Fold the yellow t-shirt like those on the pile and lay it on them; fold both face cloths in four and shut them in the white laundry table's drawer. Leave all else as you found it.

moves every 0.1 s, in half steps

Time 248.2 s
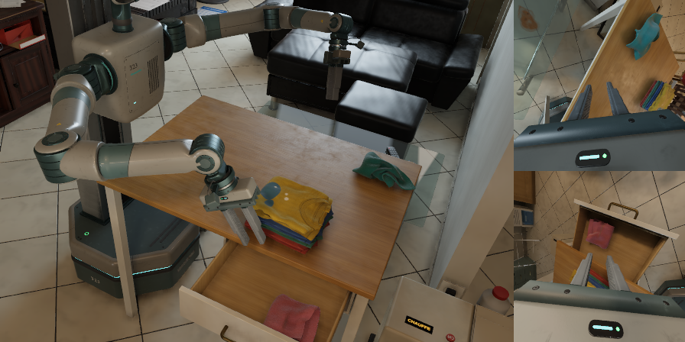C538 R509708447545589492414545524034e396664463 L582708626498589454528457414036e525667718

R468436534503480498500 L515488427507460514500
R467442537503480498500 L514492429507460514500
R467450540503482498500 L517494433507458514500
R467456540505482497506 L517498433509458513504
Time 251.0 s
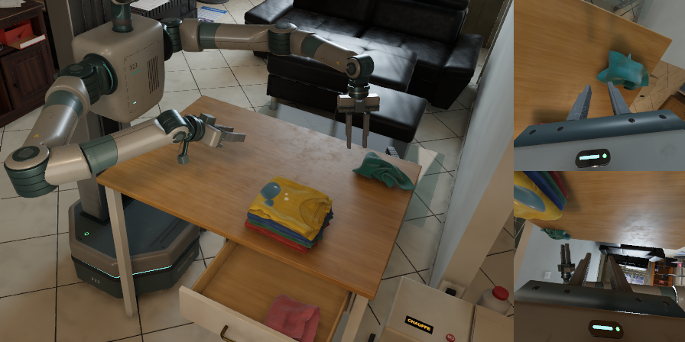C538 R496696544563545563428504569040e380674460 L597719567512596475599487498040e531661648

R500502556513502498500e523496501 L502508492500490500500
R500500539509502499500e518494502 L501506494500494500500
Re513502501
R499498513
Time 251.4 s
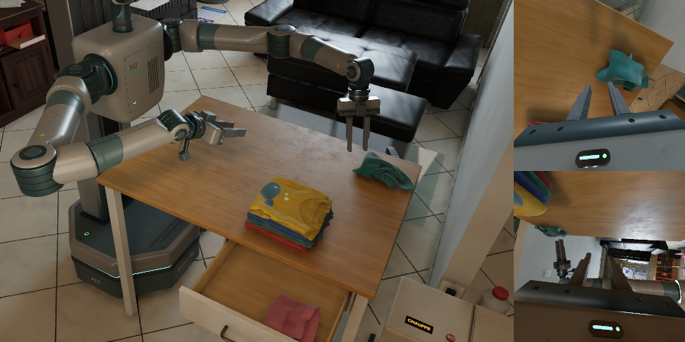C538 R496697551564541565429500570040e383673460 L597721566513596476599487502040e530662645

hold
hold
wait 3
L498498504
R501498504 L499498506
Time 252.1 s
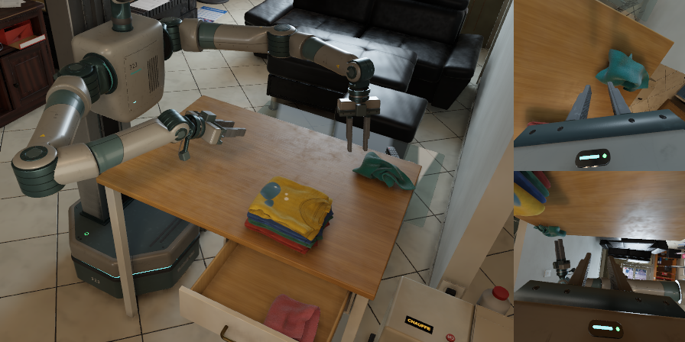C538 R496697552564540565429500570040e383673460 L597721566513596476599487502040e530662645

hold
L499498506
hold
hold
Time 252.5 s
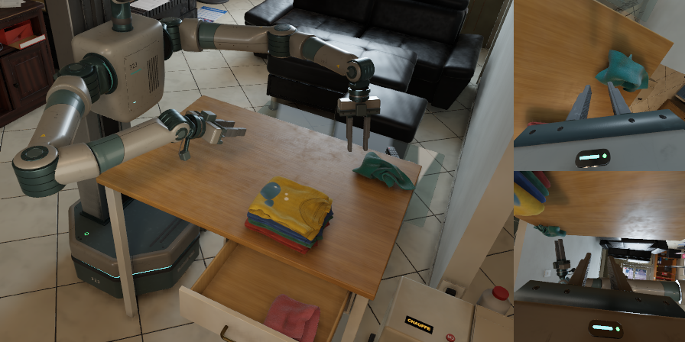C538 R496697552564540565429500570040e384673460 L597721566513596476599487502040e531662646

hold
L499498513496500501500
L503496525491500501500
L506496547480500502500
L508496565471502503500
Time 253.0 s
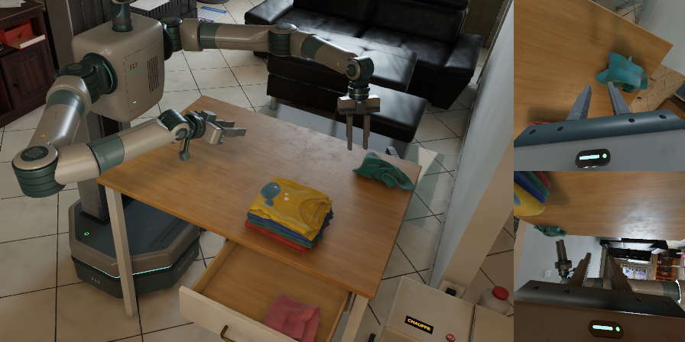C538 R496697552564540565429500570040e384673460 L598720569512595473599488502040e532662651

L512500577462502505500
L517500581455504505500
L519500577452504504500
L520498571450504505500
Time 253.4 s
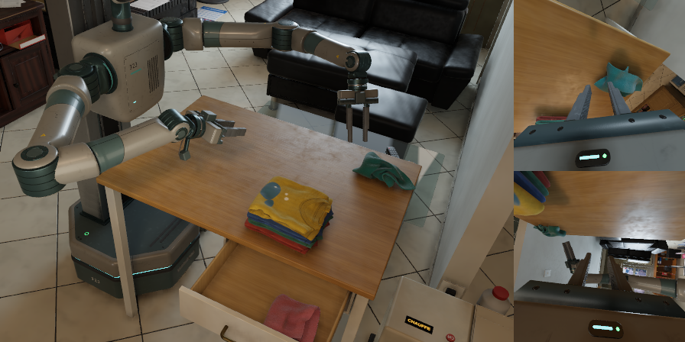C538 R496697552564540565429500570040e383673460 L600721581510587452599490503040e535669676

L516496562450504505500
L513496554450504505496
L512502543450504505500
L516512533450502505500
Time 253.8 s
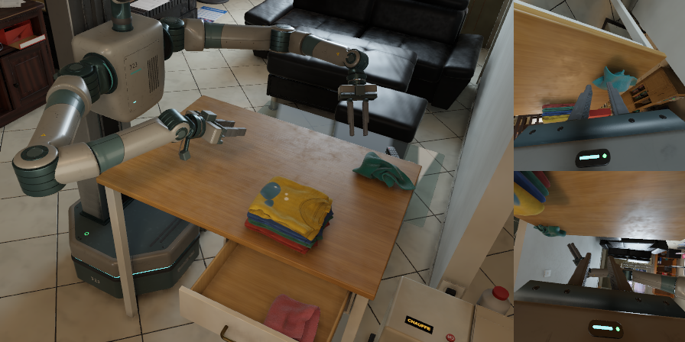C538 R496697552564541565429500570040e384673460 L603721590506572430600494503036e534680692

L520530522450502505500
L523548516450502505500
L522562511455502505500
L521564505459502504500
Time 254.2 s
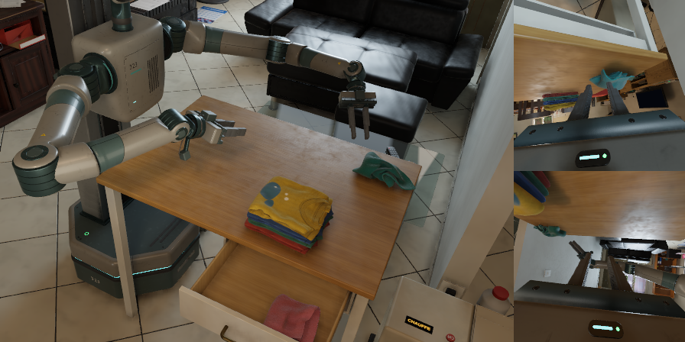C538 R497697552564541565429500570040e384673460 L606727593503551414600498503036e531695696

L516554499468502503500
L511540495477502501500
L505524497486500500500
L501510497
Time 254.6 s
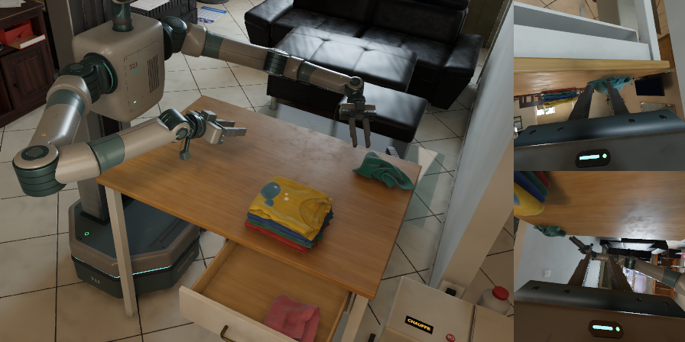C538 R497697552564541565429500570040e384673460 L609735593502537407600500502036e530704690

hold
hold
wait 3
L497498499
L499496498
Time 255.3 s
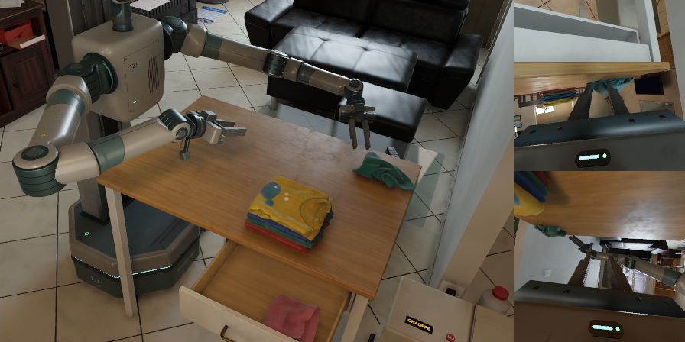C538 R497697552564541565429500570040e384673460 L609736592502536407600500502036e530705690

hold
hold
L497498499
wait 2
L499504488
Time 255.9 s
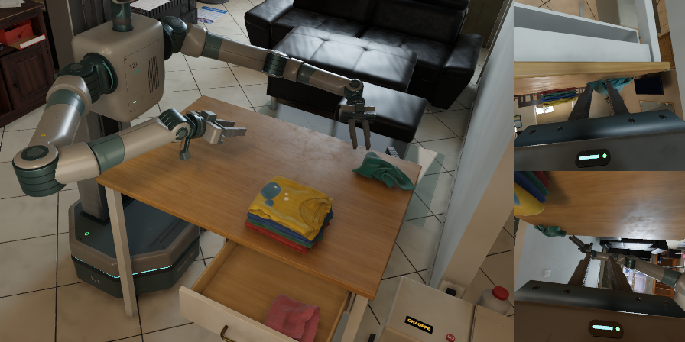C538 R497697552564541565429500570040e384673460 L609736592502536407600500502036e530705690

L503510476
L504514461
L503514452
L502510443
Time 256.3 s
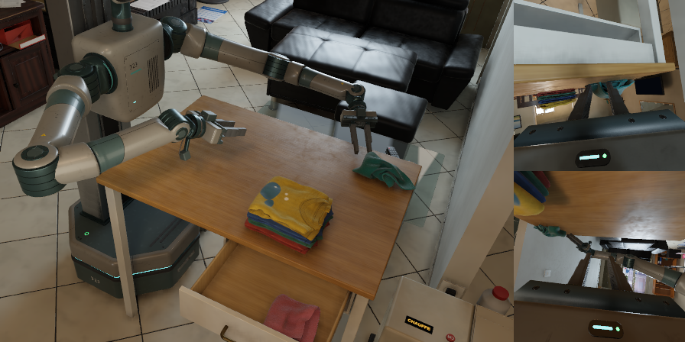C538 R497697552564541565429500570040e384673460 L610738586502536407600500502036e530706684

L501504441
L499500445
L497500453500500500488
L495500472
